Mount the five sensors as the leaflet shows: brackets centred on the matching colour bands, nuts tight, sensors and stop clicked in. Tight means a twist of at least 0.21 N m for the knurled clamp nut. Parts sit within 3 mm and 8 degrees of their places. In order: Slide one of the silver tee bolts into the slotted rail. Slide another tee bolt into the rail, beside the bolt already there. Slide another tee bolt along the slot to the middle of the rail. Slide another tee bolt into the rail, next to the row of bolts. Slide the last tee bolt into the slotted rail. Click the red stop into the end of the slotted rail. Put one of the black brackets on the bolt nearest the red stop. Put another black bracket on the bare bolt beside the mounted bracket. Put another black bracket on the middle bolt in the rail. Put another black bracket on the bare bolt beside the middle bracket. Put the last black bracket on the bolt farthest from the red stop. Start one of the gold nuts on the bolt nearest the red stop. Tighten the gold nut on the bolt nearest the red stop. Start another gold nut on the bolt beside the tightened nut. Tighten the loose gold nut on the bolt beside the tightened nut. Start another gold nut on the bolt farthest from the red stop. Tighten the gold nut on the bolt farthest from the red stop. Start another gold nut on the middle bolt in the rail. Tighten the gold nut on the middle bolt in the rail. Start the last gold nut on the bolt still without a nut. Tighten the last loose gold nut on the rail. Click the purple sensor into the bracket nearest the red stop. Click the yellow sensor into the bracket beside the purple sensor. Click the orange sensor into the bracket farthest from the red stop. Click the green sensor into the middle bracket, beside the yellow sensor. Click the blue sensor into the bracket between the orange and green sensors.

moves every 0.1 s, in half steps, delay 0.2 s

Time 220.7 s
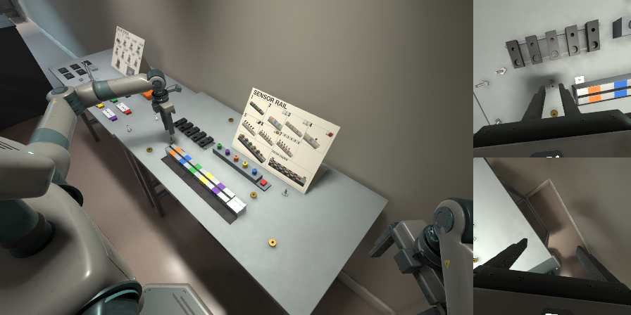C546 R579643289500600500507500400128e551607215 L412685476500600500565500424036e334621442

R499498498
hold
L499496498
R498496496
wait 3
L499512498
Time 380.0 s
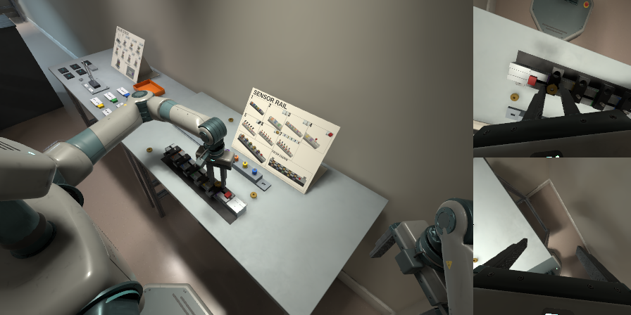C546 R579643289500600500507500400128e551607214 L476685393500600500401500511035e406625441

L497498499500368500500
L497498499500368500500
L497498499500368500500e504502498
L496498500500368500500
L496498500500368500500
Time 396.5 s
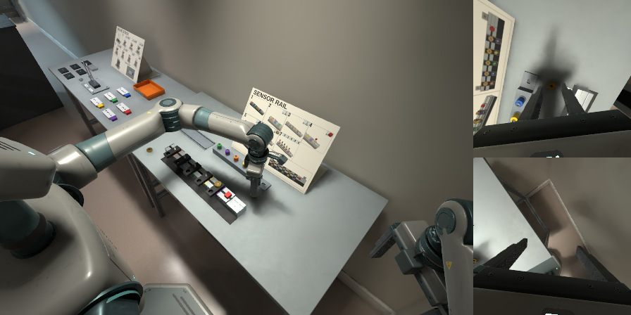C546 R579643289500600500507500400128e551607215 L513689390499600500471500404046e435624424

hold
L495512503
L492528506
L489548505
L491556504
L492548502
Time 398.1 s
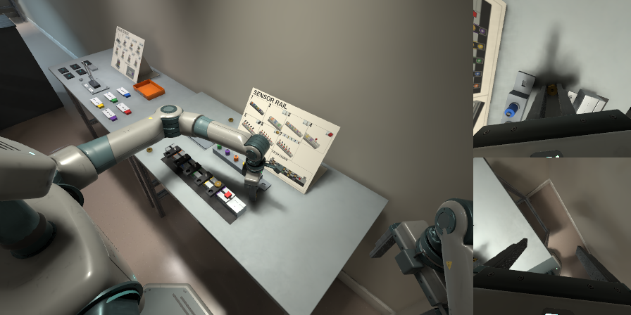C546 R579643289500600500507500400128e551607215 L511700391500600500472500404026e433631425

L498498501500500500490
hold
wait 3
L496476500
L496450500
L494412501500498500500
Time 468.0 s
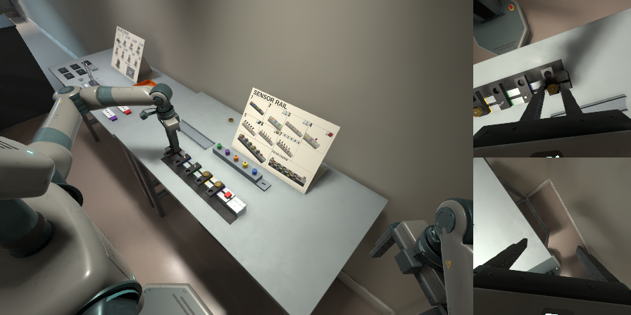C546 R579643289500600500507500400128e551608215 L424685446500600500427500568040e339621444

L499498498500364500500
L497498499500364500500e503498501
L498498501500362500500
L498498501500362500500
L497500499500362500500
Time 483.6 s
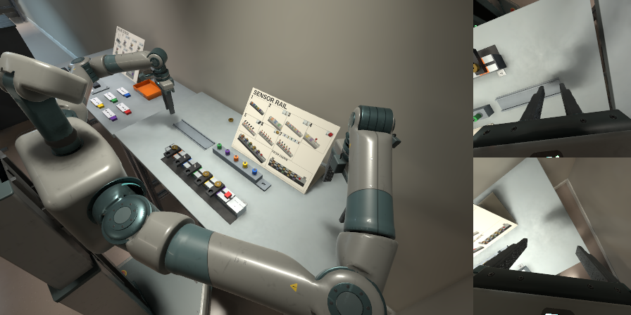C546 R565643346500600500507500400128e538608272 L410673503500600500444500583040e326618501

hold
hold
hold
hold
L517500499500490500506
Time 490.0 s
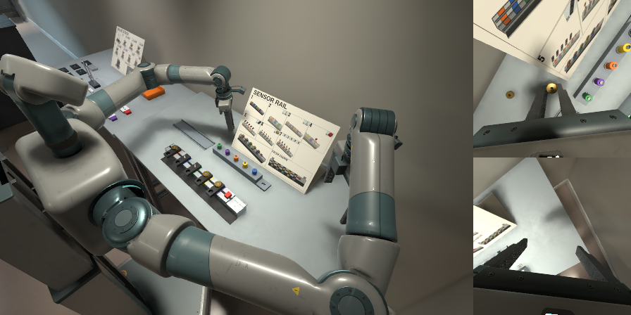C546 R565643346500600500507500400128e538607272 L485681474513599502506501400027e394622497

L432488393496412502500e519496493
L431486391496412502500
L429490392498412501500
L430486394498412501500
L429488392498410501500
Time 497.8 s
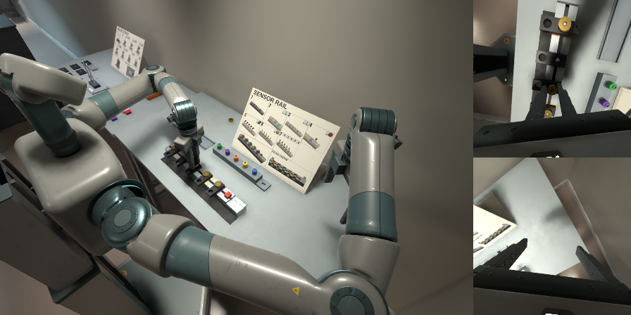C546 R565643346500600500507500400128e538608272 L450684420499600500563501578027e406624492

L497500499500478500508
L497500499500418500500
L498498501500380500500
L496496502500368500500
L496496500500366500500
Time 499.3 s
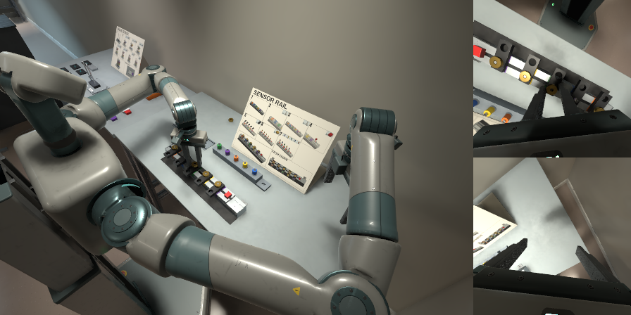C546 R565643346500600500507500400128e538607272 L450684420500600500400500496035e406623492

L497498499500366500500e502494499
L497498499500366500500
L497498499500366500500
L498496501500366500500
L497498499500366500500
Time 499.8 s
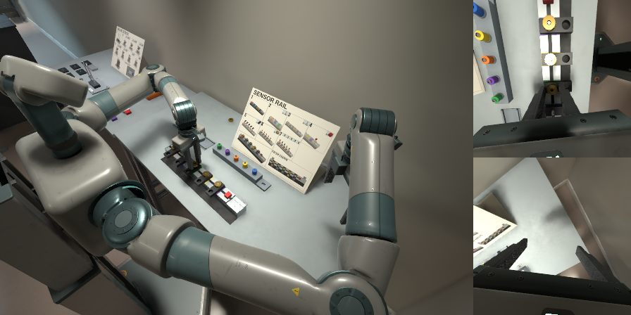C546 R566643346500600500507500400128e538608272 L450684420500600500454500411035e406622492

L496500500500366500500
L497500499500366500500
L498500501500366500500
L498498501500366500500
L497498499500366500500
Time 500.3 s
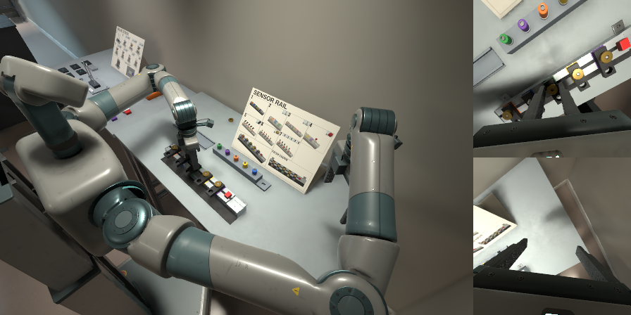C546 R565643346500600500507500400128e538608272 L450684420500600500554500416035e406622492

L497498499500398500500
L497498499500444500500
hold
hold
hold
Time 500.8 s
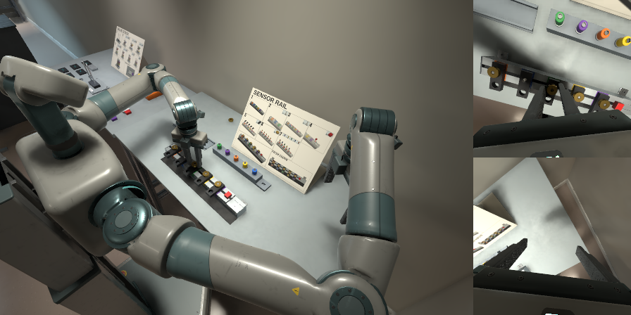C546 R565643346500600500507500400128e538608272 L450684420499600500594501467035e406622492

L497500499499548498483
L497500499499594498500
L497500499499624498500
L497500499500632500500
L497500499500634500500
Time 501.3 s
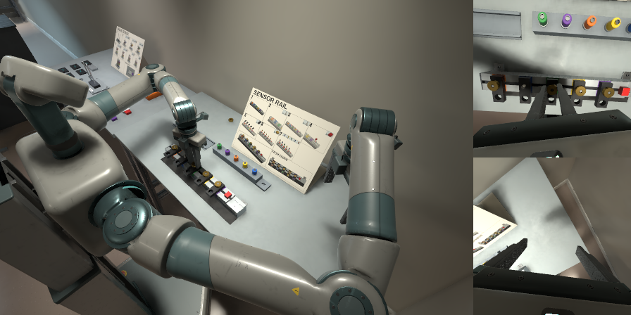C546 R565643346500600500507500400128e538608272 L450684420500600500571500429027e406622492

L497500499500634500500
L496500500500634500500
L496498500500634500500
L496498500500634500500
L496500502500634500500e498496501
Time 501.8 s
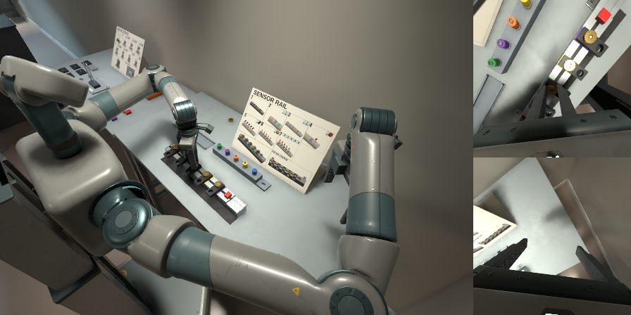C546 R565643346500600500507500400128e538608272 L450684420500600500474500403027e406623492

L496500502500632500500
L496500502500632500500
L498500501500634500500
L497500499500634500500
L497500499500634500500
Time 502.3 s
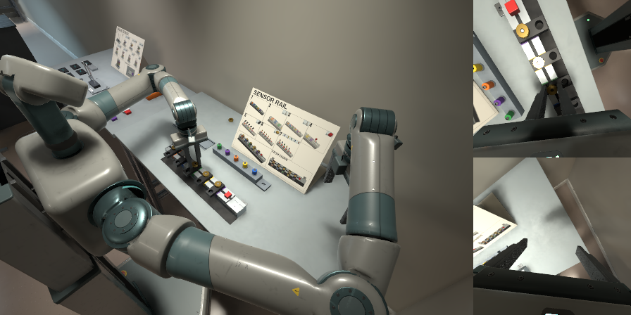C546 R565643346500600500507500400128e538608272 L450684420500600500404500473027e406623492

L497498499499634498500
L498498501499634498500
L496500502499634498500
L496500502500634500500
L498500501502634499500
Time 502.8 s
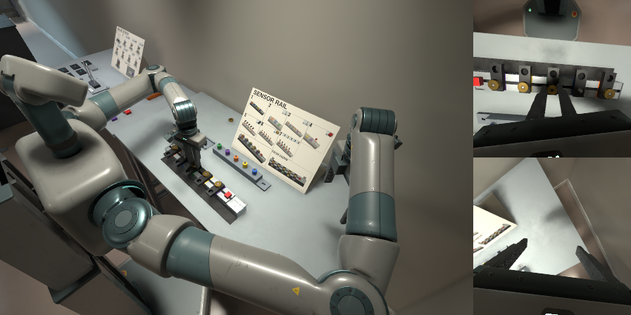C546 R565643346500600500507500400128e538608272 L450684420500600499429500570027e406624492

L498500501502634499500
L498500501500634500500
L498500501500632500500e500494500
L498500501500632500500
L497500499499630498500
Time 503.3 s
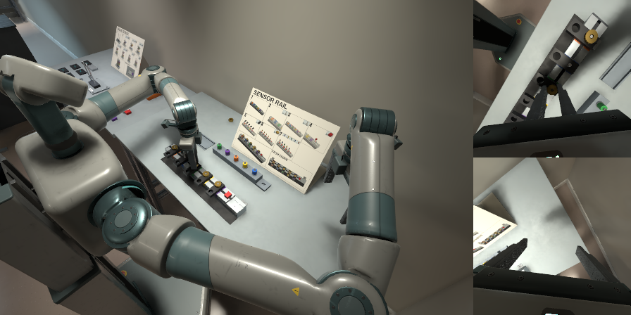C546 R565643346500600500507500400128e538608272 L450684420499600500525500597027e406624492

L497500499499600498500
L497500499500554500515
L497500499500484500508
L497498499500424500500
L498498501500384500500
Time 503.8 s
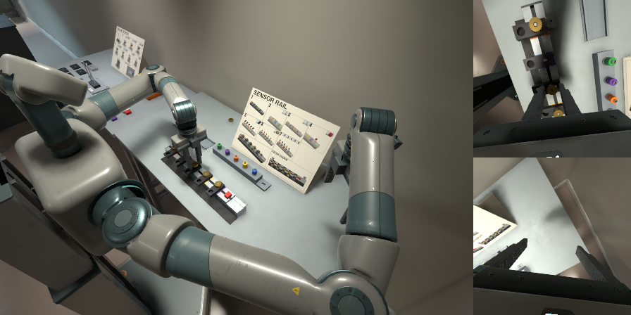C546 R565643346500600500507500400128e538608272 L450685420500600500575500566035e406623492

L497498499500370500500
L497498499500366500500
L497498499500366500500
L498498501502366499500
L496498502502366499500
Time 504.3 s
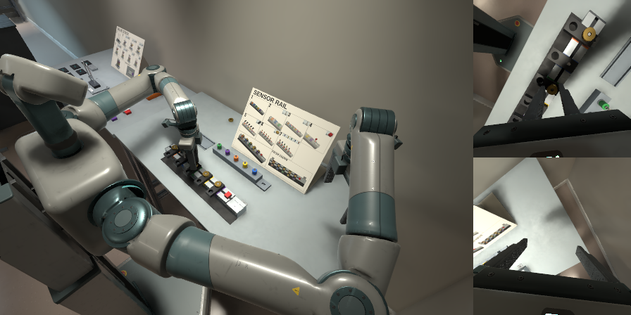C546 R565643346500600500507500400128e538608272 L450685420500600500488500599035e406623492

L496498500500366500500
L496498500500366500500
L497498499500366500500
L498498501500366500500
L498498501500366500500
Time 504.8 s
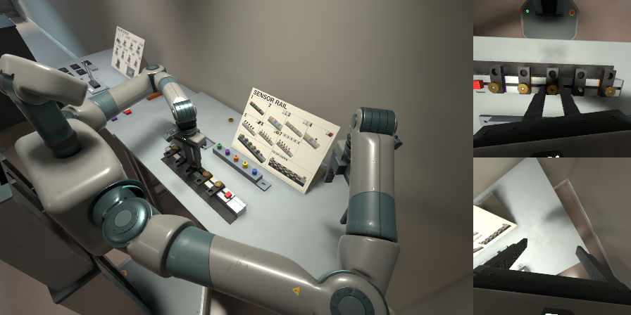C546 R565643346500600500507500400128e538608272 L450684420500600500408500539035e406623492

L498500501500366500500
L497500499500366500500
L497500499500366500500
L497498499500366500500
L497498499500366500500
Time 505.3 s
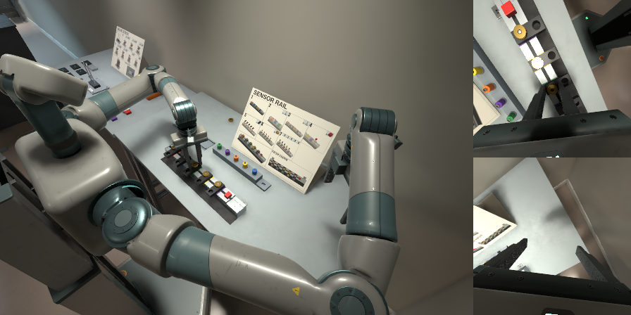C546 R565643346500600500507500400128e538608272 L450685420500600500420500440035e406623492

L497498499500366500500
L497498499500366500500
L496498500500366500500
L496498500500366500500e500492500
L496500500500366500500
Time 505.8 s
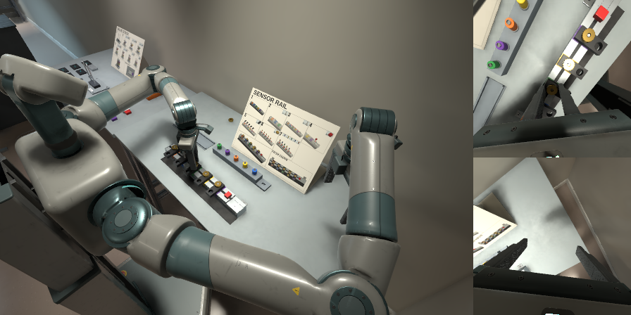C546 R565643346500600500507500400128e538608272 L450684420500600500512500401035e406623492

L498500501500366500500
L498498501500366500500
L498498501500394500500
L497498499499440498500
hold
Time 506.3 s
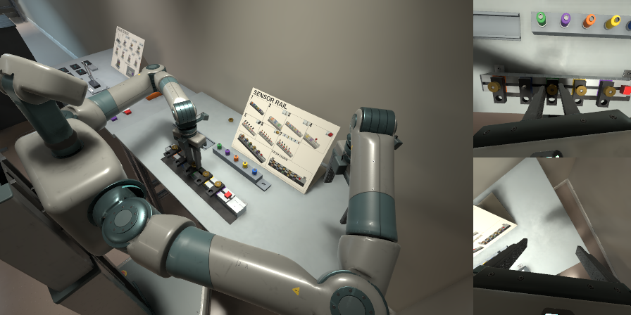C546 R565643346500600500507500400128e538608272 L450685420499600500591501457035e406622492

hold
hold
hold
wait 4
L500500500500546500483
L500500500500592500500
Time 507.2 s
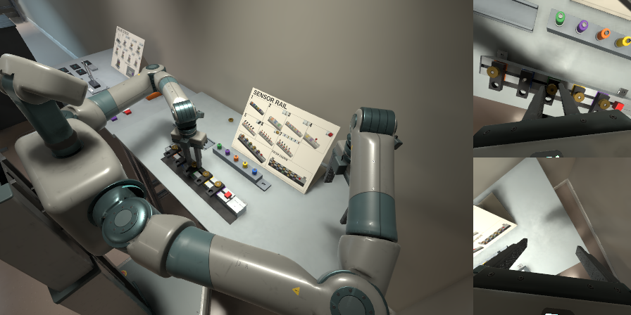C546 R565643346500600500507500400128e538608272 L450685420500600500594500466035e406623492

L500498500500624500500
L497498499500632500500
L497500499500634500500
L497500499500634500500
L497500499500634500500
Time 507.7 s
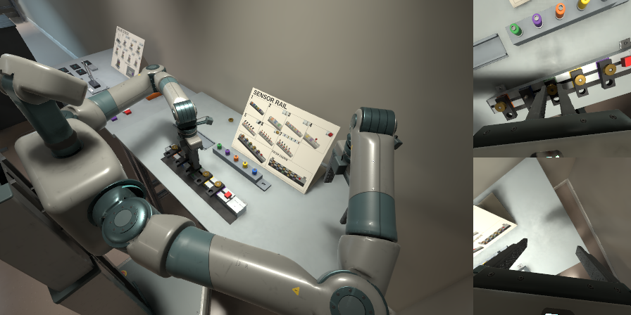C546 R565643346500600500507500400128e538608272 L450685420500600500536500407027e406623492

L498500501500634500500
L498500501500634500500
L498500501499632498500
L498500501501632497500
L498500501501634497500
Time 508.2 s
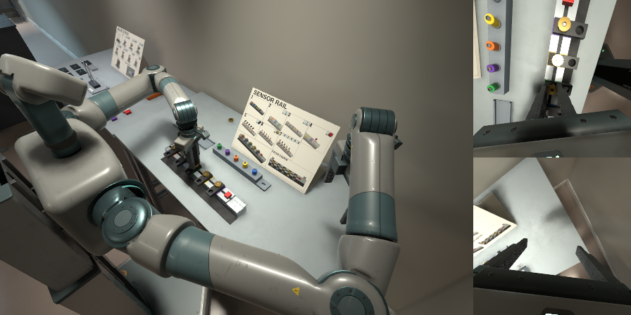C546 R565643346500600500507500400128e538608272 L450685420499600500437499422027e406624492

L498500501501634497500
L498500501500634500500
L498500501500632500500
L498500501499634498500
L498500501499634498500e496498502
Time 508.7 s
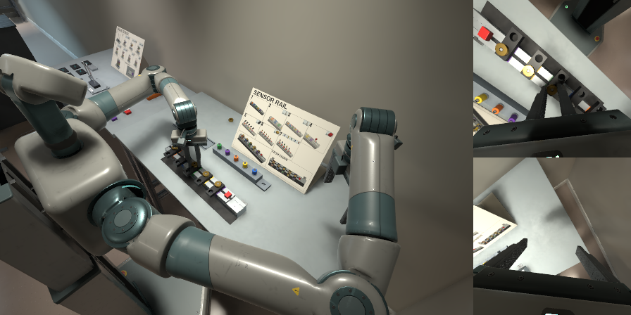C546 R565643346500600500507500400128e538608272 L450685420499600500401499515026e406624491

L498500501499634498500
L498500501499632498500
L498500501500632500500
L497500499500634500500
L497498499502634499500
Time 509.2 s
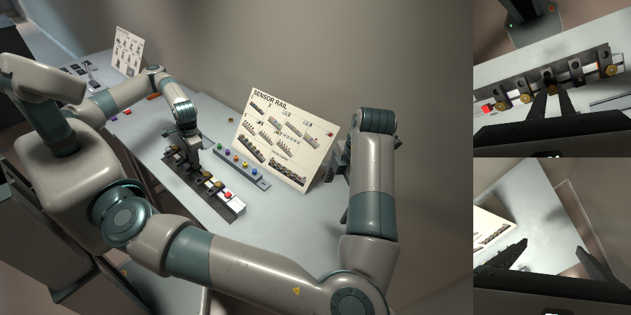C546 R565643346500600500507500400128e538607272 L450685420500600500463500593026e405623492

L497498499499634498500
L498500501499634498500
L498500501500630500500
L498500501500598500500
L498500501500554500515
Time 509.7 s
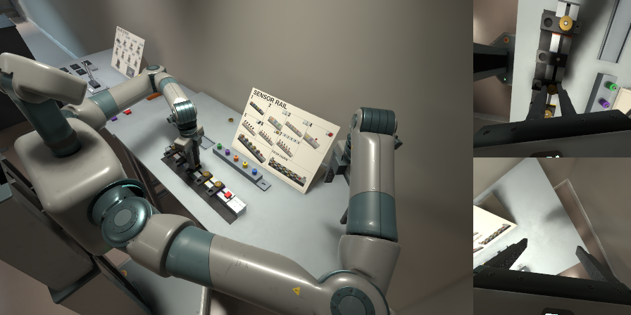C546 R565643346500600500507500400128e538607272 L450685420500600500561500579026e406624492

L498500501500484500509
L498498501502424499500
L497498499502384499500
L497498499500370500500
L497498499499366498500
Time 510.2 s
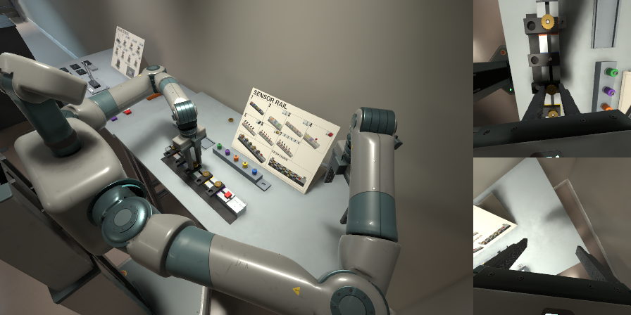C546 R565643346500600500507500400128e538607272 L450685420500600500548500588035e406624491

L497498499500366500500e497496504
L497498499500366500500
L497498499500368500500
L497498499500368500500
L498498501500368500500
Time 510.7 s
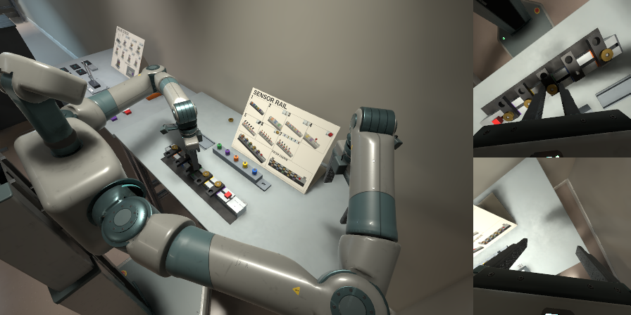C546 R565643346500600500507500400128e538607272 L450685420500600500449500586035e406623492

L498498501500366500500
L498498501500366500500
L496498500500366500500
L496498500500366500500
L497498499500366500500
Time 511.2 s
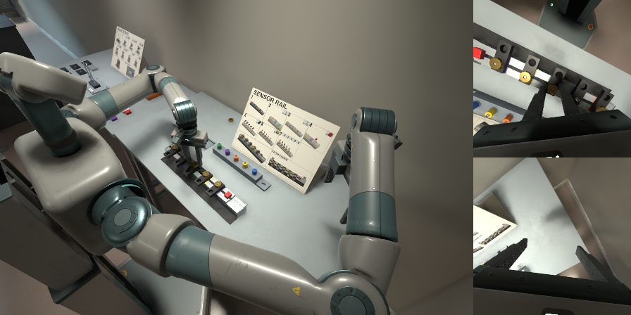C546 R565643346500600500507500400128e538607272 L450685420500600500400500499035e406624492

L497498499500366500500e502496499
L497498499500368500500
L498498501500368500500
L498498501500368500500
L497500499500366500500
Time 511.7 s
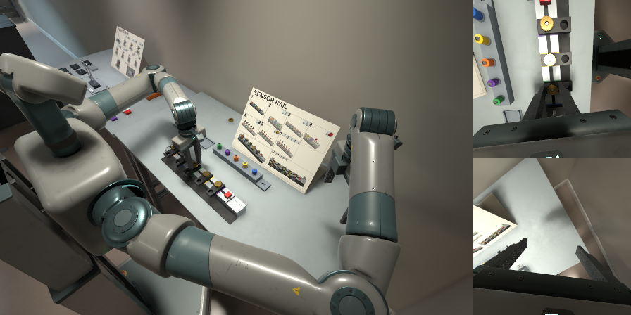C546 R565643346500600500507500400128e538608272 L450685420500600500450500413035e406623492

L497500499500366500500
L497500499498366501500
L496498502498366501500
L496498500500366500500
L496498500500368500500e500492500
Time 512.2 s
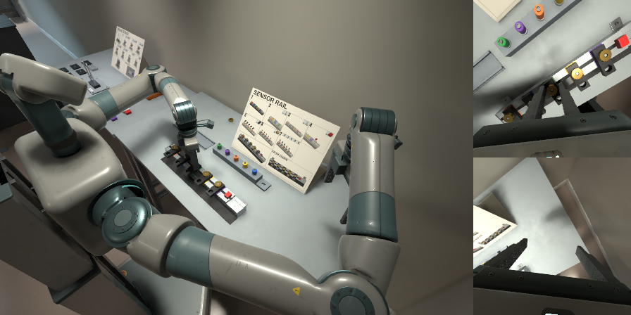C546 R565643346500600500507500400128e538608272 L450685420500600500550500413035e406624492

L497498499500396500500
L498498501500440500500
hold
hold
hold
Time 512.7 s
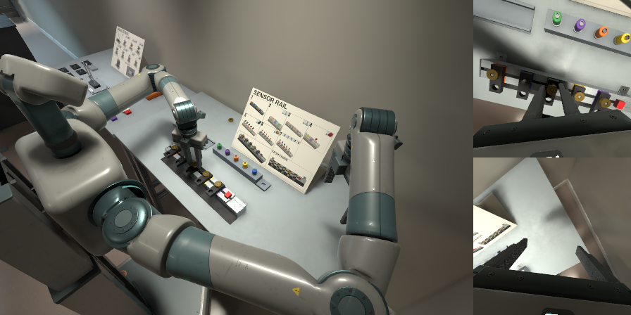C546 R565643346500600500507500400128e538608272 L450685420500600500593500464035e406622492

L497498499499508498483
L497498499499546498500
L497498499500590500500
L497500499500622500500
L497500499500632500500
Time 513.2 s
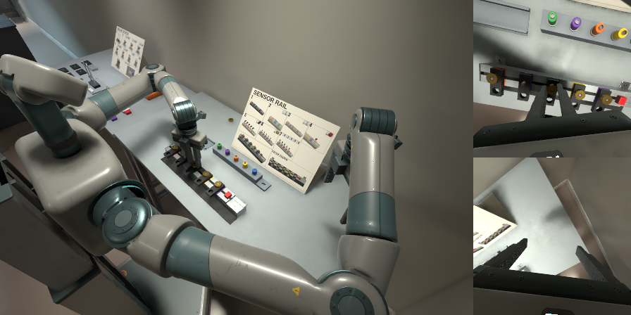C546 R565643346500600500507500400128e538608272 L450685420500600500582500442027e406622492

L497500499500632500500
L496500500500632500500
L496500500500632500500
L496500502500634500500
L498500501502634499500
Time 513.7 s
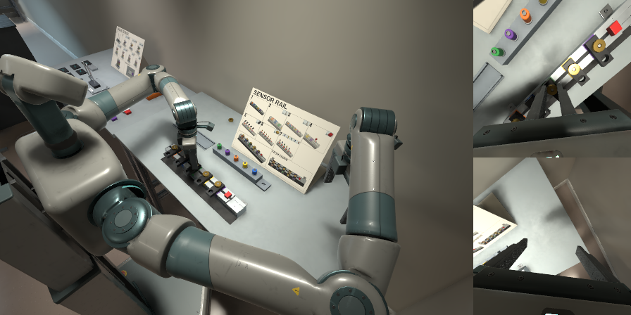C546 R565643346500600500507500400128e538608272 L450685420500600500493500400027e406623492

L498498501502632499500
L498498501502632499500
L498498501500632500500
L498498501499634498500
L498500501501634497500
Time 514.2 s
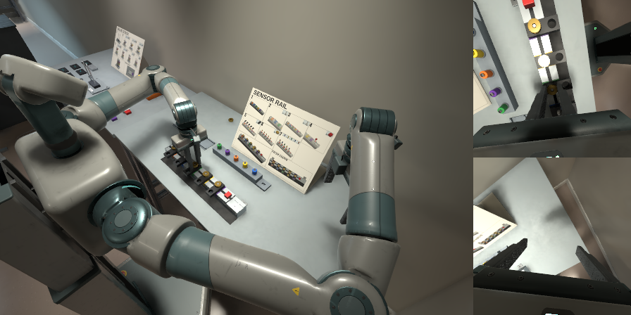C546 R565643346500600500507500400128e538608272 L450685420499600500411499455027e406624492

L498500501501632497500
L498500501501632497500
L498500501500632500500e500494500
L498500501500634500500
L498500501500634500500
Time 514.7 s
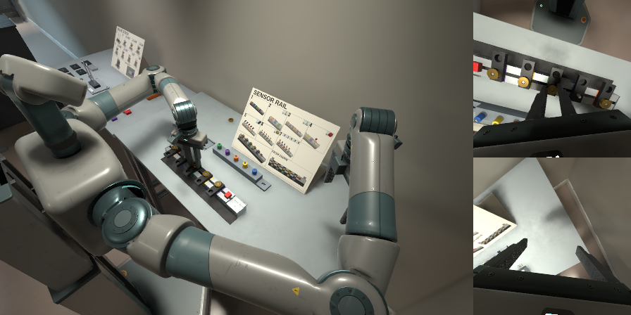C546 R565643346500600500507500400128e538608272 L450685420500600500416500554027e406624492

L498500501499634498500
L498500501499632498500
L497500499499632498500
L497500499500632500500
L497500499500634500500
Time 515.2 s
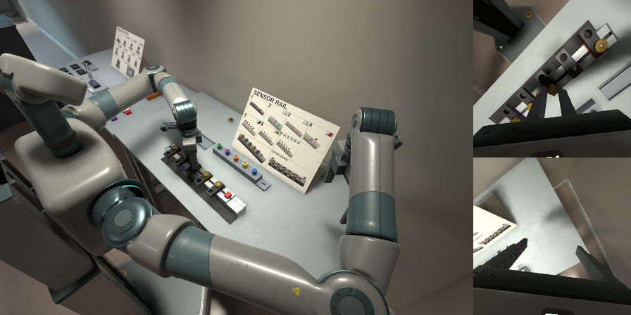C546 R565643346500600500507500400128e538608272 L450685420500600500504500600027e406623492

L497500499500630500500
L498500501500598500500
L498500501500552500514
L498500501500484500509
L497498499500424500500
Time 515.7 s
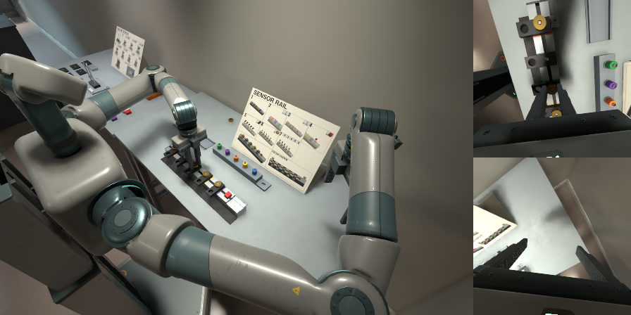C546 R565643346500600500507500400128e538608272 L450685420500600500577500564036e406624492

L497498499500384500500
L497498499502370499500
L497498499502368499500
L496498500500366500500
L496498502500366500500
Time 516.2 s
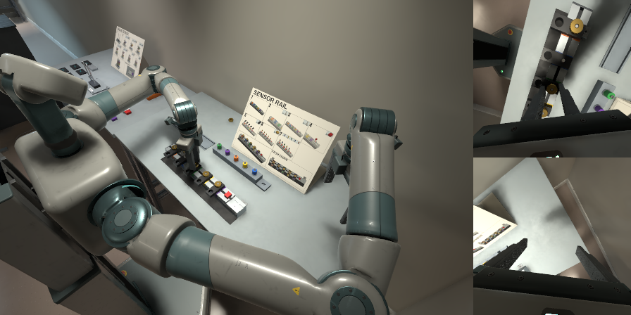C546 R565643346500600500507500400128e538608272 L450685420500600500509500600035e406624491

L496498502500366500500
L498498501500366500500
L497498499500366500500e500494500
L497498499500366500500
L497498499502366499500
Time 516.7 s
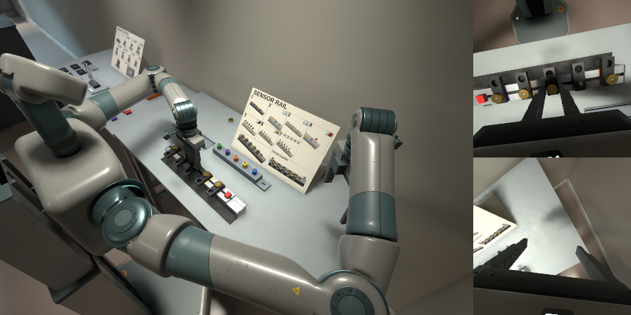C546 R565643346500600500507500400128e538608272 L450685420500600500418500557035e406624492

L497498499500368500500
L497498499500368500500
L497498499500366500500
L497498499500366500500
L497498499500366500500
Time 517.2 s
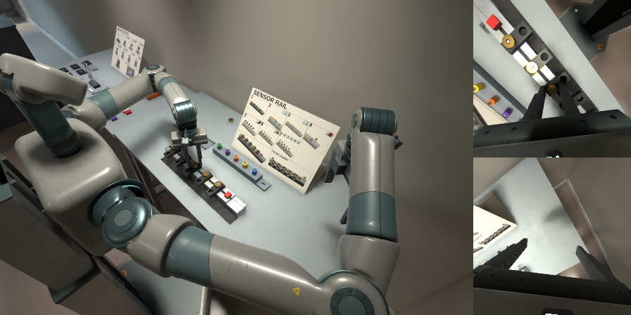C546 R565643346500600500507500400128e538608272 L450685420500600500409500458035e406623492

L498498501500366500500
L496500502500366500500
L496500502500366500500
L496498500500368500500
L497498499500368500500
